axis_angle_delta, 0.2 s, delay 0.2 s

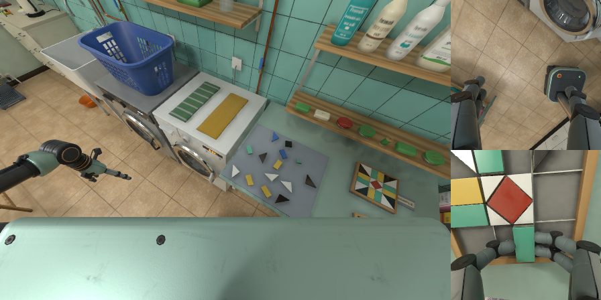R 86 -753 18, 0 0 -100, 94 -33 0, 25, tips 0 -23 130, 12 19 130, -12 19 131. L 345 511 158, 0 0 -100, 0 -100 0, 126, tips 0 75 145, 12 -74 147, -12 -74 147. Base. Camera 118 -1 801, 50 0 -87, 0 -100 0

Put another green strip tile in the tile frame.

right position: 0.0 0.0 -0.3; rotation: 0.05 0.10 0.99 0.8; gripper: 1.0; thumb: 0.0 0.2 -0.1; index: 0.0 -0.2 0.0; middle: 0.0 -0.2 -0.1
left position: 0.0 0.0 0.0
base: 0.0 0.0 0.0
